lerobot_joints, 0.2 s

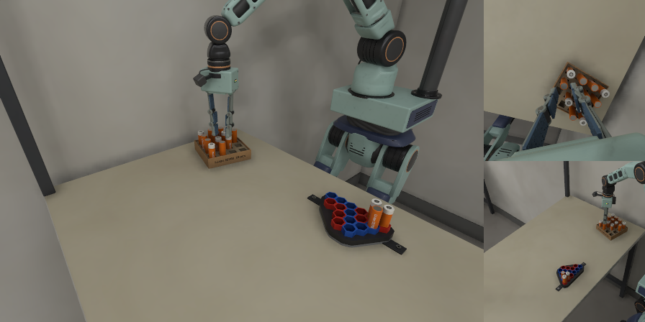R joints 15 37 -9 93 7 50 -58, 527 -192 117, 0 0 -100, 52 -85 0, 32. Torso joints 407. Base. Camera 978 472 462, -54 -68 -50, -78 62 0
{"j1.pos": 15.0, "j2.pos": 37.3, "j3.pos": -8.6, "j4.pos": 93.4, "j5.pos": 7.1, "j6.pos": 49.8, "j7.pos": -58.0, "grip.pos": 23, "t1.pos": 406.8, "forward.pos": 0.0, "left.pos": 0.0, "turn_left.pos": 0.0}

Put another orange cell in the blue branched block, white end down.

{"j1.pos": 14.9, "j2.pos": 37.7, "j3.pos": -8.6, "j4.pos": 93.9, "j5.pos": 7.1, "j6.pos": 48.6, "j7.pos": -57.9, "grip.pos": 23, "t1.pos": 406.8, "forward.pos": 0.0, "left.pos": 0.0, "turn_left.pos": 0.0}
